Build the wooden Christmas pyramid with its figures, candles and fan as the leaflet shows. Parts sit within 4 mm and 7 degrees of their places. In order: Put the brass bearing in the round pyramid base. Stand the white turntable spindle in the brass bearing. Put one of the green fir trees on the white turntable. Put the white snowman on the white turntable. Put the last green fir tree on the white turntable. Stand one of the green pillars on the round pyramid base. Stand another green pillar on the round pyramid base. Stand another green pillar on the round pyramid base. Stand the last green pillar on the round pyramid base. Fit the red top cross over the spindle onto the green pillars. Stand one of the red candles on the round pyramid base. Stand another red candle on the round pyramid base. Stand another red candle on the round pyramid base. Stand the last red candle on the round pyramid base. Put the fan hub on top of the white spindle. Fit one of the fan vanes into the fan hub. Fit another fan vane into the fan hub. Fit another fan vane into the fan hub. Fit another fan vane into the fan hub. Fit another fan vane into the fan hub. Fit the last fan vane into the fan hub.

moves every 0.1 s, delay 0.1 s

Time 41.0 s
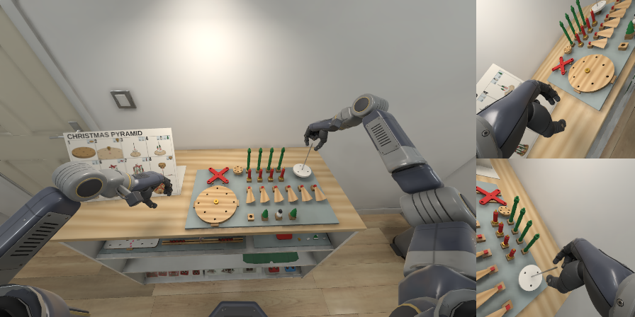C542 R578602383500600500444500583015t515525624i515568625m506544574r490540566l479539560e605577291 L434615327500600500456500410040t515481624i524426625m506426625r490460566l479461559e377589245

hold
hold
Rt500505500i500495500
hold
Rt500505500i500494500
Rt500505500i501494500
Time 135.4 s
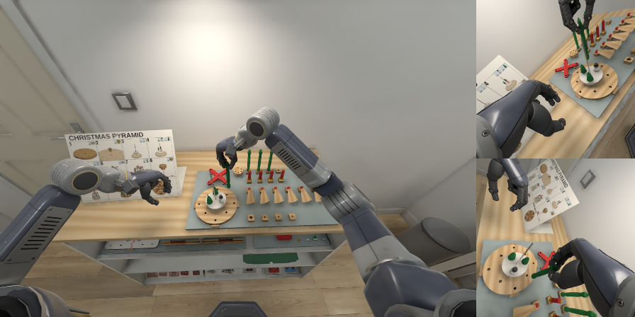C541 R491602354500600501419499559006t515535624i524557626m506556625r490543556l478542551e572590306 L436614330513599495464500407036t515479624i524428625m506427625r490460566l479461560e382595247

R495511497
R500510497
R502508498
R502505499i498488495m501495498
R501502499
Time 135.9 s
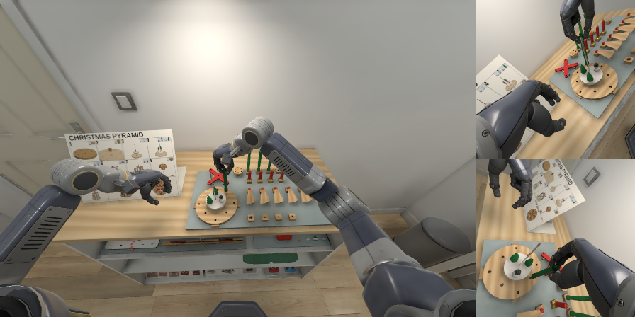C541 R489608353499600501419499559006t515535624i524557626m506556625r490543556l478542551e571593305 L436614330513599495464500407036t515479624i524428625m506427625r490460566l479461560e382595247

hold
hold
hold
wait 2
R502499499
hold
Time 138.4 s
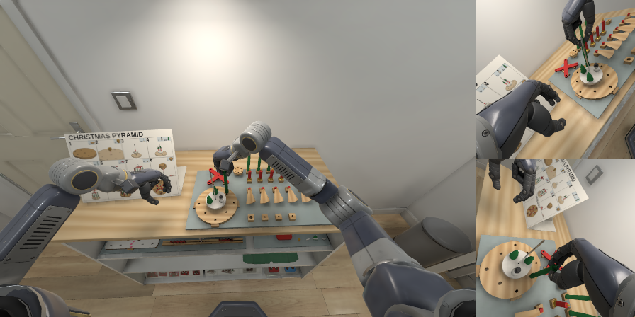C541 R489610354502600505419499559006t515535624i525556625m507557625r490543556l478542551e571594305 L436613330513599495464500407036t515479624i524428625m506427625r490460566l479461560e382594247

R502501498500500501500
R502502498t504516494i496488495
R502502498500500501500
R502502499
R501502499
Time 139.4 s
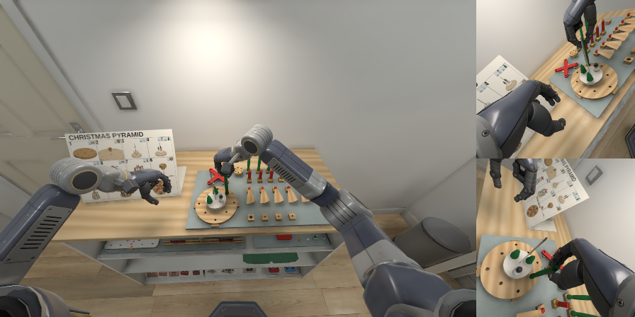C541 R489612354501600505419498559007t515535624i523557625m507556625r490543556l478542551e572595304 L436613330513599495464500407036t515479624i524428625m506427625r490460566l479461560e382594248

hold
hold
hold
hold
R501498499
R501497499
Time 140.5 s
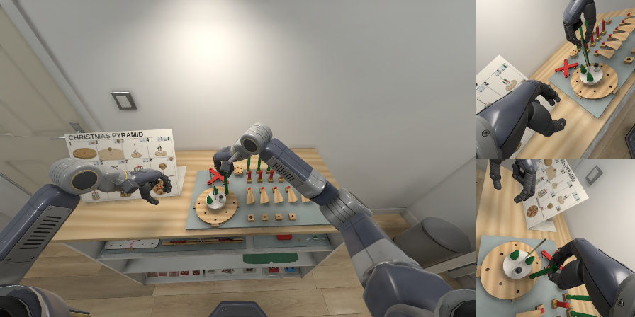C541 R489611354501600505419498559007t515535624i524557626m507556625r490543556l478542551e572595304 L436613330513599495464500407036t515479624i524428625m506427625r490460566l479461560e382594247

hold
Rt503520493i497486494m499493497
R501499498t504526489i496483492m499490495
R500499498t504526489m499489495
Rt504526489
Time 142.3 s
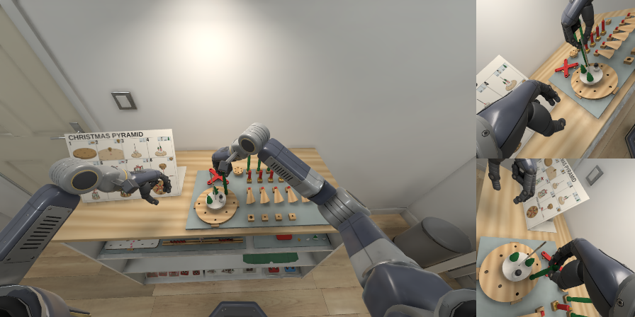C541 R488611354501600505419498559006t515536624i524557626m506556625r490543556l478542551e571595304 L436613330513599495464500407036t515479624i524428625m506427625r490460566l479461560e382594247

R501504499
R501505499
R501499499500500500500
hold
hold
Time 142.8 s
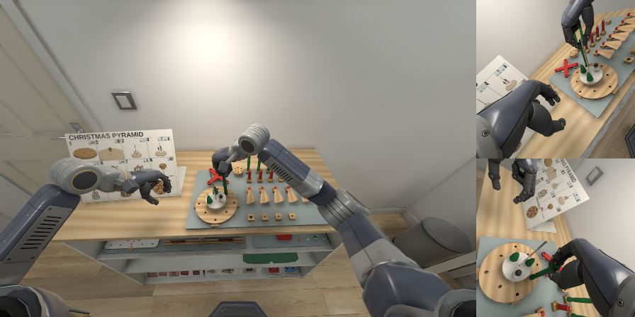C541 R487612354501600505419498559006t515536624i524557626m506556625r490543556l478542551e571595305 L435613330513599495464500407036t515479624i524428625m506427625r490460566l479461560e382594248

hold
hold
hold
R502500499
R502499499
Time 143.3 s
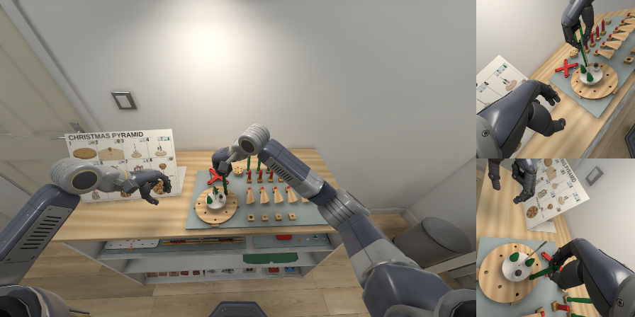C541 R487611354501600505419498559006t515536624i524557626m506556625r490543556l478542551e571595304 L436613330513599495464500407036t515479624i524428625m506427625r490460566l479461560e382594247

R502499499
R502499499
R502499499
R502498499
hold
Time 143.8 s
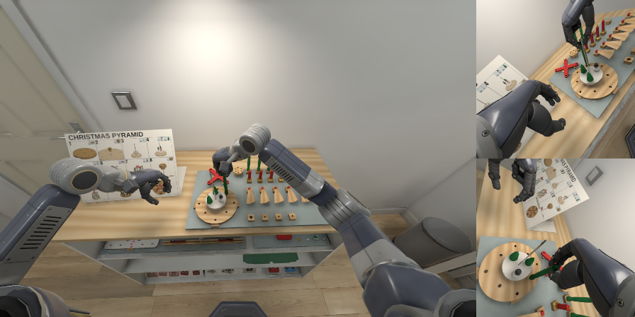C541 R488611354501600505419498559006t515536624i524557626m506556625r490543556l478542551e571595304 L436613330513599495464500407036t515479624i524428625m506427625r490460566l479461560e382594247

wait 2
R501500499
hold
R501501499
R502502499
R502503498
R502503498
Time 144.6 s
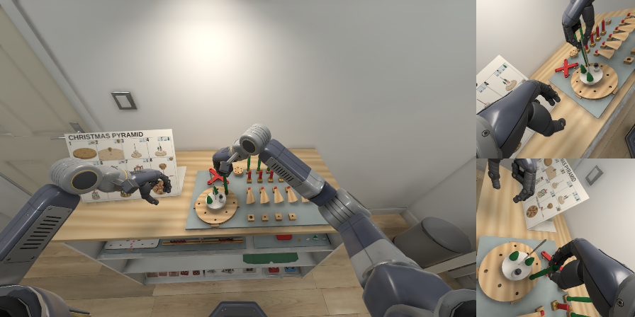C541 R488612354501600505419498559006t515536624i524557626m506556625r490543556l478542551e571595304 L436613330513599495464500407036t515479624i524428625m506427625r490460566l479461560e382594247

R502502499
R502502499
R502503499
R502503498
R502503498
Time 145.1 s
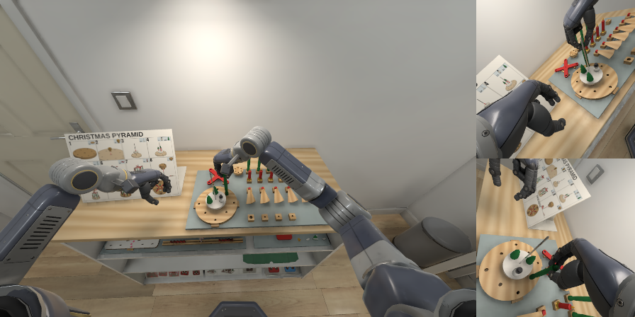C541 R489614354501600505419498559006t515536624i524557626m506556625r490543556l478542551e572597303 L436613330513599495464500407036t515479624i524428625m506427625r490460566l479461560e382594247

R502502499
R501503499
R501504499
R501500499500500500500
hold
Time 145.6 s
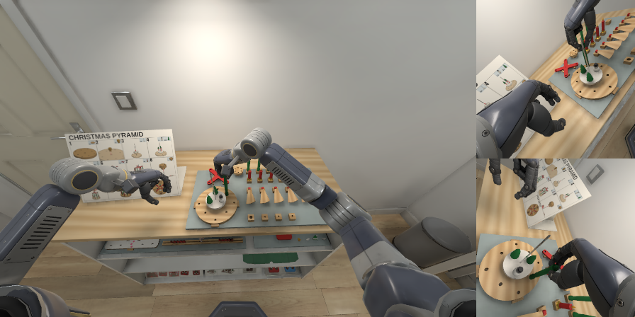C541 R489614354500600506419497559005t515536624i524557625m506556625r490543556l478542551e572597303 L435613330513599495464500407036t515479624i524428625m506427625r490460566l479461560e382594248

hold
R501500499
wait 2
Rt503523491i496483493
R501500499499500499500t501511497i498492497m500495498
Rt500499500i501500500m500501500
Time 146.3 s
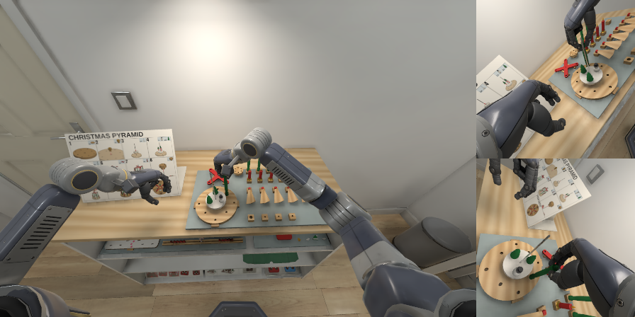C541 R489614354501600506419497559006t515536624i523557626m506556625r490543556l478542551e572597303 L436613330513599495464500407036t515479624i524428625m506427625r490460566l479461560e382594247

R501500499500500500500t500499500i501502500m500502500
Rt500498500i500503500m500503500
Rt500497500i500504500m500504500
Rt500491500i500510500m500512500r500499502l500499501
Rt500490500i500511500m500512500r500500504l501497503
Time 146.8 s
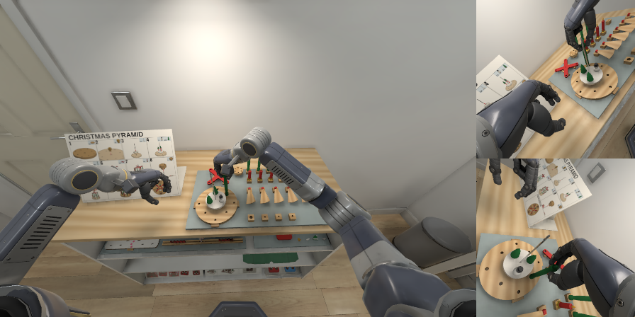C541 R489614354501600505419498559012t515532624i524560626m506559626r490543556l478542551e572597303 L436613330513599495464500407036t515479624i524428625m506427625r490460566l479461560e382594247

Rt500493500i499508500r500499504l501498506
Rm500503500r501497505l500499503
Rr500497504l500500502
Rr500499504l500500502
Ri500499500r500501503
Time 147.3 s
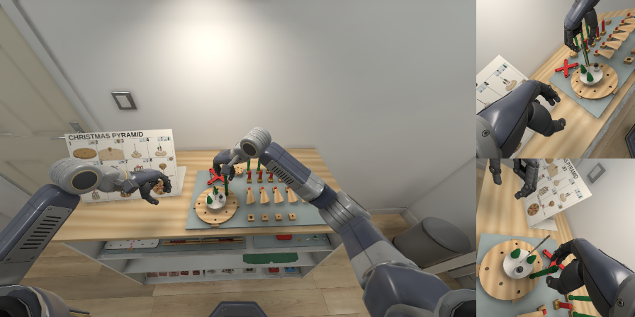C541 R489614354501600505419498559033t515523624i523571626m506571626r490540562l478540555e572597303 L436613330513599495464500407036t515479624i524428625m506427625r490460566l479461560e382594247

Rr500500502
Rl500500502
Rr500500501
hold
Rl501500501
R501496499l501499501
R501491499
R501485498
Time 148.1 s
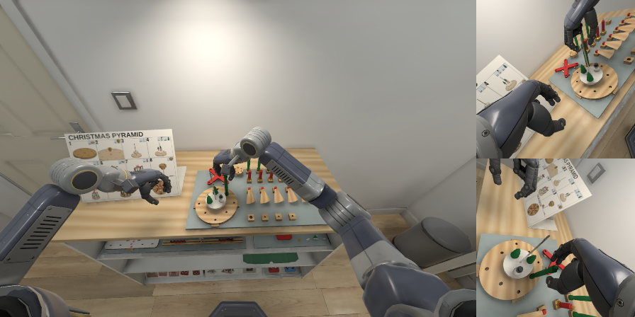C541 R489614354501600505419498559032t515523624i523570626m506571626r490540566l479539559e571597303 L436613330513599495464500407036t515479624i524428625m506427625r490460566l479461560e382594247

R500480499
R501479500
R503480500
R507481502
R511483506500501500500
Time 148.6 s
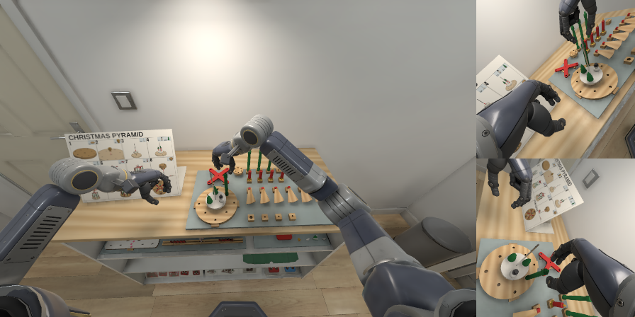C541 R489604354501600505419498559032t515523624i523570626m506571626r490540566l479539560e570592306 L436613330513599495464500407036t515479624i524428625m506427625r490460566l479461560e382594247

R519489511499503500500
R526495516499504501500
R529499519499504501500e514497497
R530500520499505500500
R531500521500505500500
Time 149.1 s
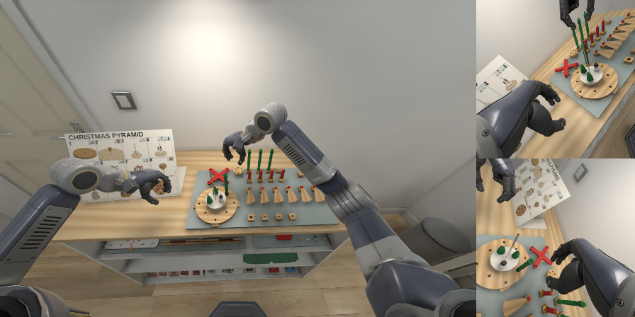C541 R500599361501600503423498563032t515523624i523570626m506571626r490540566l479539560e575588306 L436613330513599495464500407036t515479624i524428625m506427625r490460566l479461560e382594247

R531499520500504500500
R532499520499504500500
R532500520499504500500
R532500520500505500500
R531500519500505500500
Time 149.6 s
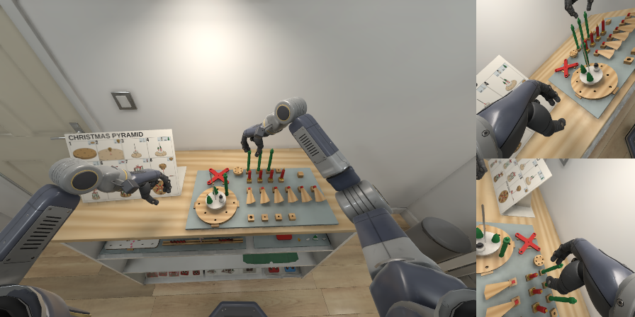C541 R517599373501600502428500570032t515523624i523570626m506571626r490540566l479539560e580587305 L436613330513599495464500407036t515479624i524428625m506427625r490460566l479461560e382594247

R531500520499504500500
R531499521499504500500
R530499521500505500500e505488502
R530499519500505500500
R523503514500503500500
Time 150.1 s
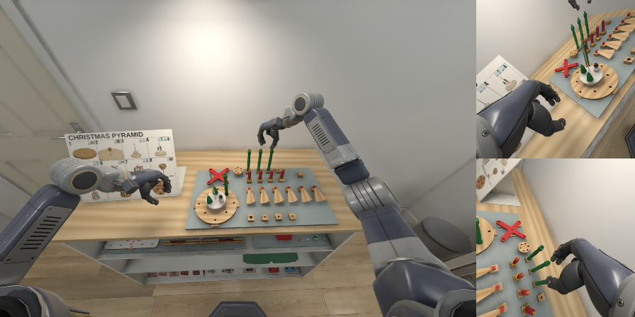C542 R532600386501600500435500576032t515523624i523570626m506571626r490540566l479539560e581583306 L434614330513599495464500407036t515479624i524428625m506427625r490460566l479461560e380595248

R513510508
R506512502500501500500
R502510499
R500505499
hold
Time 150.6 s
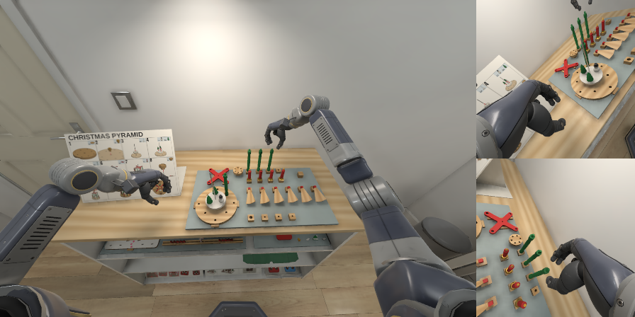C542 R539605391500600499437501578032t515523624i523570626m506571626r490540566l479539560e582583306 L434614330513599495464500407036t515479624i524428625m506427625r490460566l479461560e380595248

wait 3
R500500498
hold
R500500499
hold
hold
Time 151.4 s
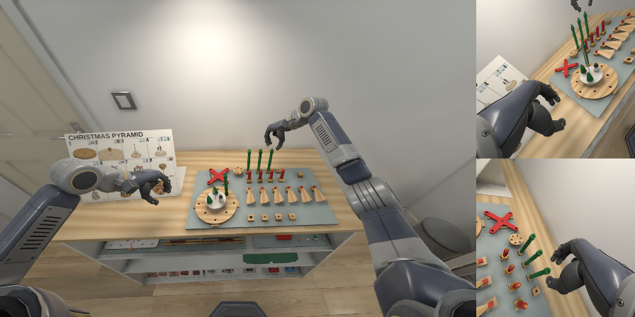C542 R539606391501600499437501578032t515523624i523570626m506571626r490540566l479539560e582584306 L434614330513599495464500407036t515479624i524428625m506427625r490460566l479461560e380595248

R501502498
R500505498
R500508499
R500511499
R501512499
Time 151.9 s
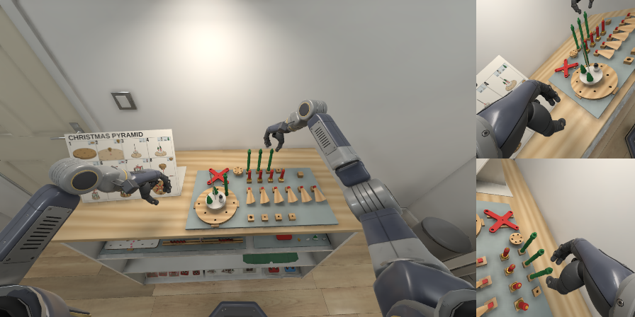C541 R540608390501600499437501578032t515523624i523570626m506571626r490540566l479539560e583585304 L435613330513599495464500407036t515479624i524428625m506427625r490460566l479461560e381594247

R501512499501500501500
R501509499
R500506498
R500503498
hold
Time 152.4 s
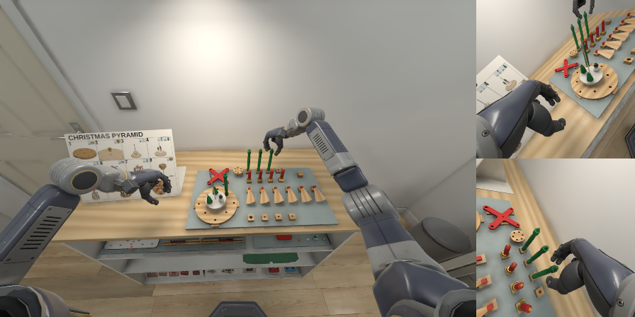C542 R538614391500600500437500578032t515523624i523570626m506571626r490540566l479539560e581589304 L434614330513599495464500407036t515479624i524428625m506427625r490460566l479461560e380595248

hold
R500499499t500504500i500494500m500495500
Rt500505500
Ri500493499m500494499
Rt500504500i500493499m500494499
Rt500504500m500495500
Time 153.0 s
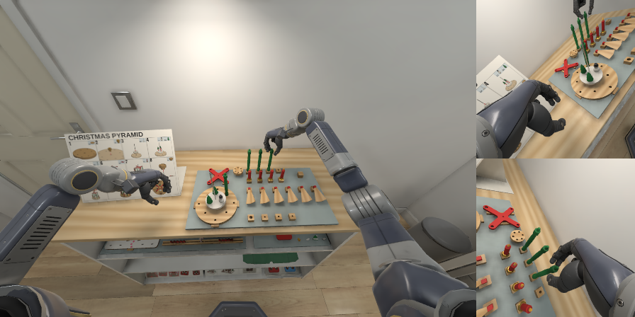C542 R538614391500600500437500578021t515528624i523563625m506565625r490540566l479539560e581589304 L434614330513599495464500407036t515479624i524428625m506427625r490460566l479461560e380595248

Rt500504500i500496500m500496500
Rt500504500i500496500m500496500
Rt500504500i500496500m500495500
Rt500504500i500496500
Rt500499500i500496500m500501500
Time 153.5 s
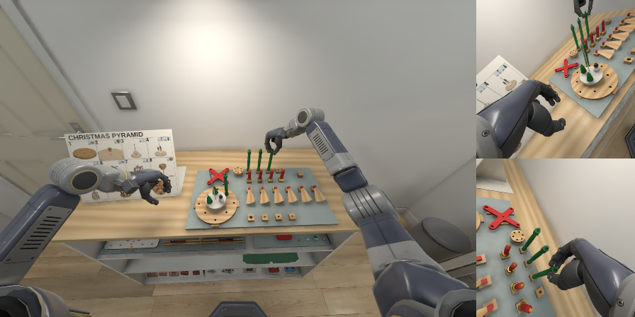C542 R538614391500600500437500578010t515532625i523556625m506558626r490540566l479539560e581589304 L434614330513599495464500407036t515479624i524428625m506427625r490460566l479461560e380595248

Rt500502499i500499500m500499499
Rt501513496i499496498m500494497r500500499l500501499
Rt502522493i498493497m499489496r500500497l500500497
Rt502521493i498492497l501500497
Rm499489495r500500497l501500497
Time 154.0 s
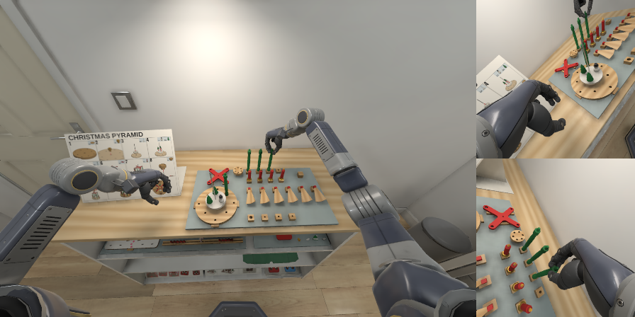C542 R538614391500600500437500578006t515535624i523554625m506558626r490540564l479539558e581589304 L434614330513599495464500407036t515479624i524428625m506427625r490460566l479461560e380595248

Rm500488494r500500497l501501497
R501498499t501518493r500500497
R501497499r500500497l500500498
R500495499r500500497l500500498
R500494498
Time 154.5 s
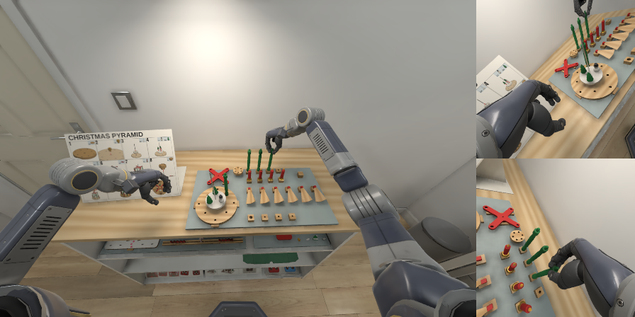C542 R538613391500600500437500578005t516535624i523553625m506558625r490540560l479540554e581589304 L434614330513599495464500407036t515479624i524428625m506427625r490460566l479461560e380595248

R501493498
R501492499r500501498l500501498
R501491499
R500489498
R500490498t500518494r499501499l500501499
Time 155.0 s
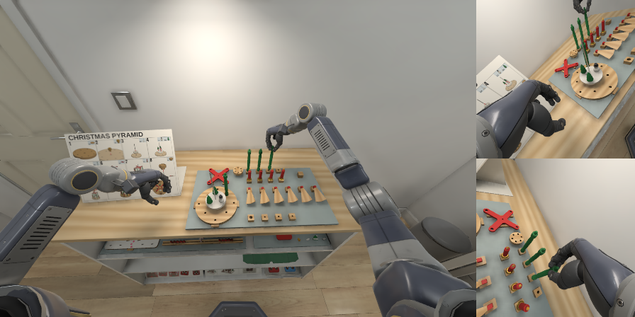C542 R538609391500600500437500578005t516535624i523553625m506558625r491541557l479541551e581587305 L434614330513599495464500407036t515479624i524428625m506427625r490460566l479461560e380595248

R500492498
R500495498
Rr500502499
hold
R501500499
hold
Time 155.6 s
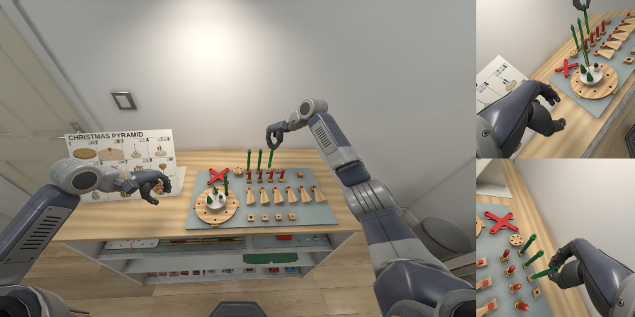C542 R538607391500600500437500578005t515535624i523553625m506558625r490543556l478542550e581585305 L434614330513599495464500407036t515479624i524428625m506427625r490460566l479461560e380595248

hold
R500492497
R500482496
R501473496e503483505
R501468494
R502470489
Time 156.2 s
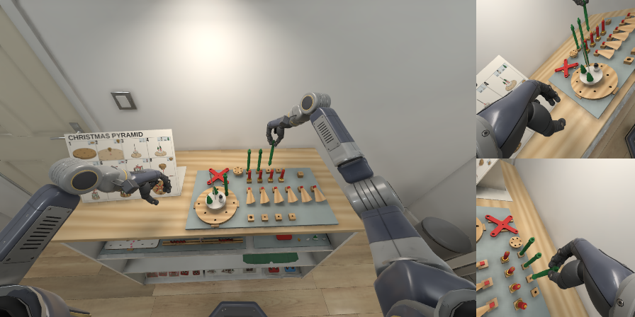C542 R538598390500600500437500578005t515535624i523553625m506558625r490543556l478542550e583580307 L434614330513599495464500407036t515479624i524428625m506427625r490460566l479461560e380595248

R501475482
R500484474
R500492469t500519493i499493497m500487494
R500497465t500522491i498492496m500486493
R498498462t501525489i498491495m499485492
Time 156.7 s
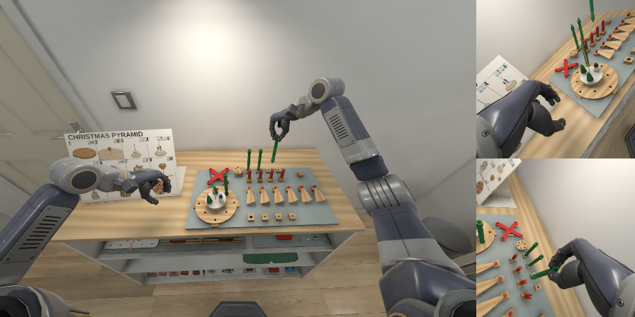C542 R538588377500600501437499578005t515535624i523553625m506558626r490543556l478542550e589582303 L434613330513599495464500407036t515479624i524428625m506427625r490460566l479461560e380595248

R495500463t501526489i498491496m498484492e511511488
R490502466499501500500i498493497m498483491
R483504469499502500500t501523490i499496499m500481490
R477506471500503500500
R473506473500503500500
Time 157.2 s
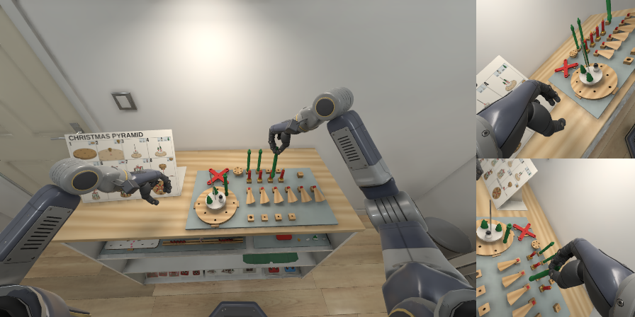C541 R535589359500600501439499579001t515538623i522548623m503560626r490543556l478542550e593588297 L435613330513599495464500407036t515479624i524428625m506427625r490460566l479461560e381595247

R472505474500504500500
R472505474500504500500
R473505474500503500500e490501506
R472504474500503500500t499522491i499498499m501480489
R472504474500504500500
